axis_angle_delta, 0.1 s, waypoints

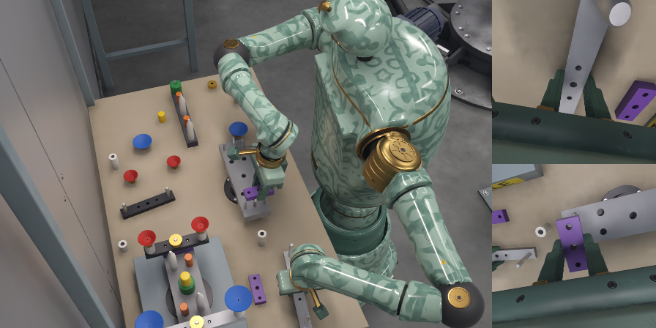R 346 153 140, 17 4 -98, 13 -99 -1, 27. L 287 373 14, -1 -17 -99, 100 -1 -1, 27. Base. Camera 503 857 1223, -10 -59 -80, -99 16 1

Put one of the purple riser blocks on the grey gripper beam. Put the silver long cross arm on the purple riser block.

right position: 0.7 -0.4 0.0; gripper: 0.0
left position: 0.0 0.0 0.0; rotation: -0.83 -0.21 -0.52 0.6; gripper: 0.0
base: 0.0 0.0 0.0
